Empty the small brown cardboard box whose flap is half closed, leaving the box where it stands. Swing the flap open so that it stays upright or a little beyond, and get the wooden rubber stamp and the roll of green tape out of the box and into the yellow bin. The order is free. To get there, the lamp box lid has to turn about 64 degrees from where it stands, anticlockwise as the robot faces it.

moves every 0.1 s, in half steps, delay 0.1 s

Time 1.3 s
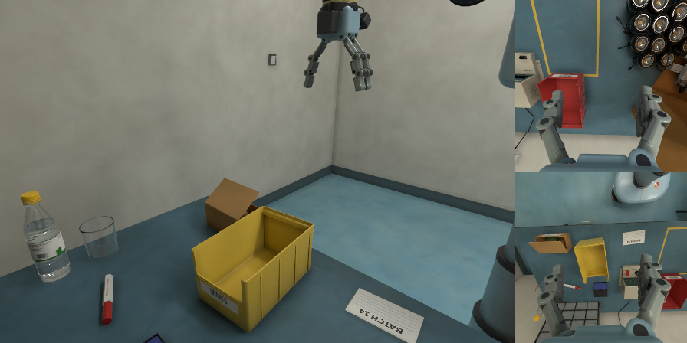C521 R538515404500600500570500429104e555417471 L599545244500600500570500429104e653508298

hold
R500504500 L500504500
R500518500e500518500 L500518500e500518500
R500534500e501538502 L501534502e500538500
R503550501e499552503 L501550502e500552500
R500556500e495552498 L500556500e501552502
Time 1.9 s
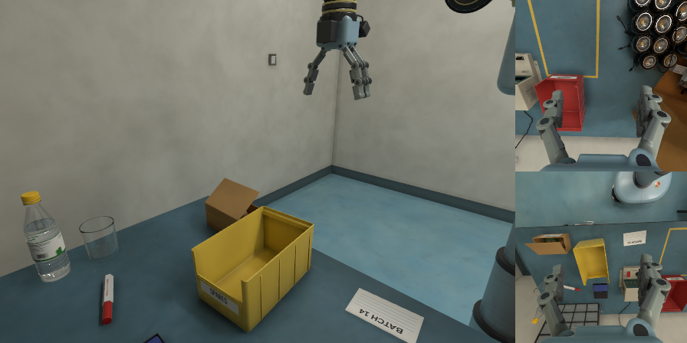C521 R538520404500600500570500429104e554421471 L599550244500600500570500429104e653512298

R500552500e496550500 L500554500e500548500
R500546500e498548501 L502548499e500548500
R503542501e499548503 L500542500e500546500
R503538501e500548504 L501536502e499546498
R501524502e505540509 L501524502e497538499
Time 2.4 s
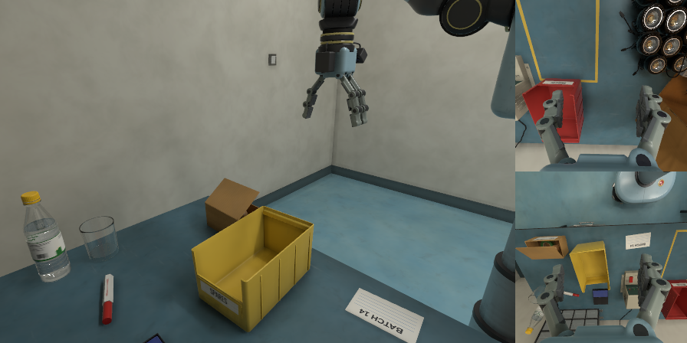C521 R538533404500600500570500429104e553433471 L599563244500600500570500429104e653524298

Re504522507 L500508500
hold
hold
hold
hold
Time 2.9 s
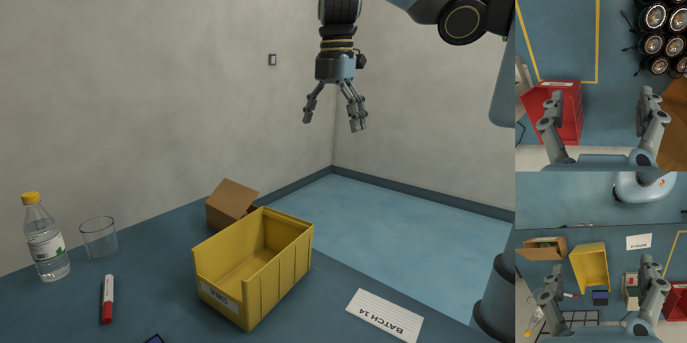C521 R538535404500600500570500429104e554439472 L599565244500600500570500429104e653529298

R497500499
R486498498496500502500
R462498500494498505500
R428498504491496509500
R396500513489496513500
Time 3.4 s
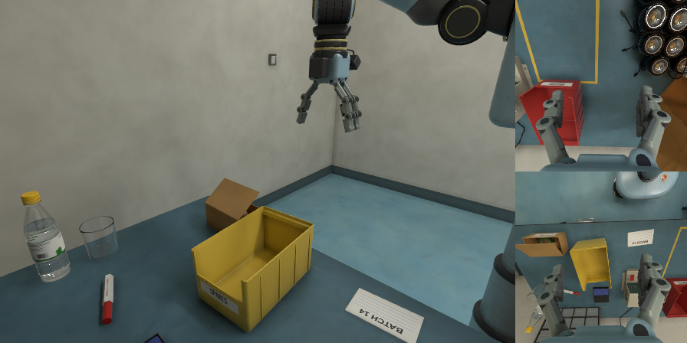C521 R532535404498600497571500429104e554441474 L599565244500600500570500429104e653529298

R376504526489496514500
R361514545490498516500
R353528569493500517500
R362550594498504513500
R379574615502504508500
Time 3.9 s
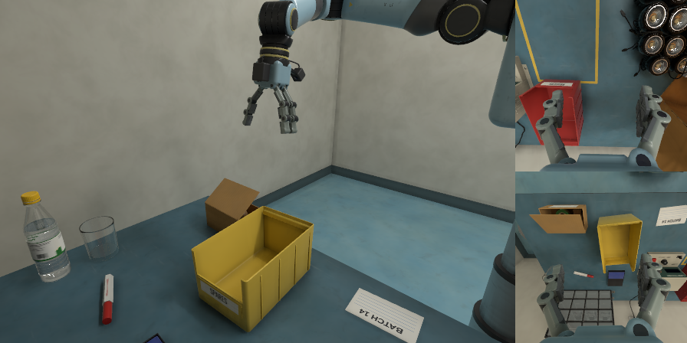C521 R499539415486598488572502431104e552461484 L599565244500600500570500429104e653529298

R404594624506504503500e510632524
R436610624508504498500e512630514
R466618617511504492500e519616506
R491616604511504487500
R509606583510502488500
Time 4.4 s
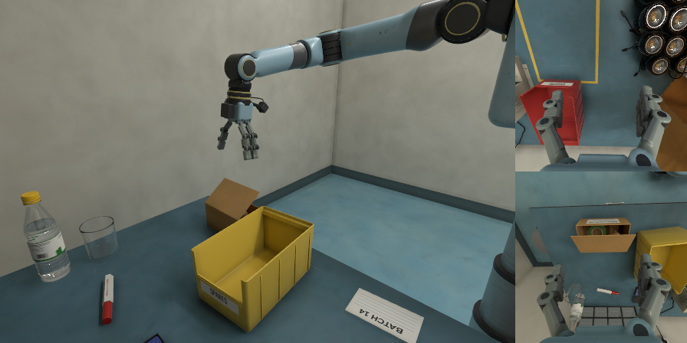C521 R481564445490599493570502429104e554492489 L599565244500600500570500429104e653529298

R515586560508500489500
R516556539507500492500
R509526518
R503506505
hold
